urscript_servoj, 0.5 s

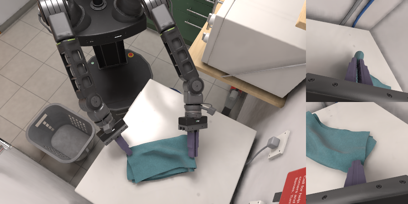R joints -23 61 -25 72 61 18 109, 781 -21 880, 62 34 -71, 47 -88 0, 0. L joints -11 65 -38 61 101 26 113, 868 220 930, 84 -21 -50, 6 -88 47, 6. Torso joints 548. Camera 1028 4 1810, -42 13 -90, 27 96 1
servoj([-0.3978, 1.0722, -0.4446, 1.2513, 1.0566, 0.3061, 1.8972]) # right
rq_move(255) # right
servoj([-0.1897, 1.1273, -0.6685, 1.0560, 1.7625, 0.4467, 1.9783]) # left
rq_move(241) # left
set_torso([0.548])

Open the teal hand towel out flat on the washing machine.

servoj([-0.3537, 0.8702, -0.2763, 1.4760, 1.1248, 0.1418, 1.7190]) # right
rq_move(217) # right
servoj([-0.2328, 1.0636, -0.6846, 1.1036, 1.6984, 0.4427, 2.0362]) # left
rq_move(245) # left
